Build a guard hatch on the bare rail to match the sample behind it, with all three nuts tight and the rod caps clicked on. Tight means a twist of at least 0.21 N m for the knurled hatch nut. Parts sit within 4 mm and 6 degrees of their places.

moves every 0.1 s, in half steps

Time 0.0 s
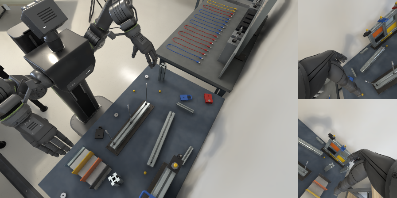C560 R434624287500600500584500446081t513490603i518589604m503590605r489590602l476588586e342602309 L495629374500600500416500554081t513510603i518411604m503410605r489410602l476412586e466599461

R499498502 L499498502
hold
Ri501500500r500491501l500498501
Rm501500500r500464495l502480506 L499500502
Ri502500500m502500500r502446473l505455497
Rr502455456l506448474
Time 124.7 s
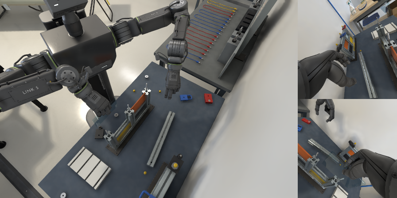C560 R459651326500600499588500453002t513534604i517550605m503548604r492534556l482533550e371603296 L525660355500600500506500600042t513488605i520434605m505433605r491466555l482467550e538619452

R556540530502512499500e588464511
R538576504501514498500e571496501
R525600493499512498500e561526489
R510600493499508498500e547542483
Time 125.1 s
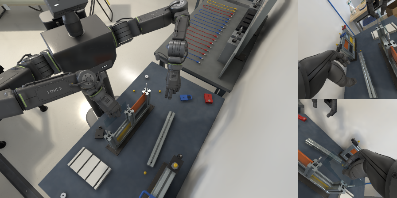C560 R466665328499600499584500446002t513534604i517550605m503548604r492534556l482533550e386600297 L525660355500600500506500600042t513488605i520434605m505433605r491466555l482467550e538619452

R503582495e532542483
R498548499
hold
hold
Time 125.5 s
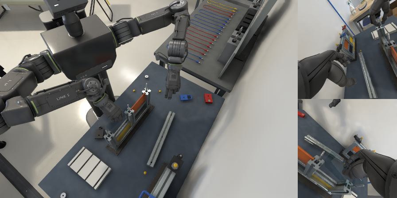C560 R466673327500600499584500445002t513534604i517550605m503548604r492534556l482533550e391605295 L525660355500600500506500600042t513488605i520434605m505433605r491466555l482467550e538619452

R498500501
hold
hold
hold
hold
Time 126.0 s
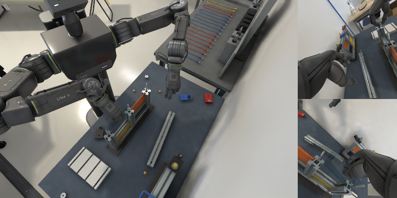C560 R467673327500600499584500445002t513534604i517550605m503548604r492534556l482533550e391605295 L525660355500600500506500600042t513488605i520434605m505433605r491466555l482467550e538619452

hold
hold
R496498499
hold
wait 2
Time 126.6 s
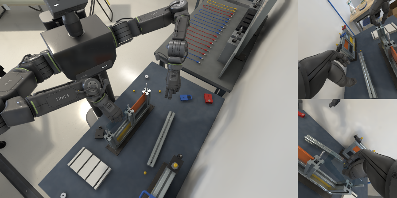C560 R466673327500600499584500445002t513534604i517550605m503548604r492534556l482533550e390605294 L525660355500600500506500600042t513488605i520434605m505433605r491466555l482467550e538619452

R494500500504492491500
R491502498506484484500
R491504496505484482500
R491504496504486486500
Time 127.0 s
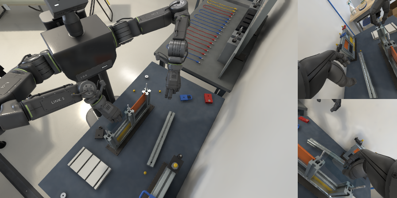C560 R466674327507600502587495451002t513534604i517550605m503548604r492534556l482533550e384609293 L525660355500600500506500600042t513488605i520434605m505433605r491466555l482467550e538619452

R493504498504492491500
R496506501503494495500
R499512502
R498516501
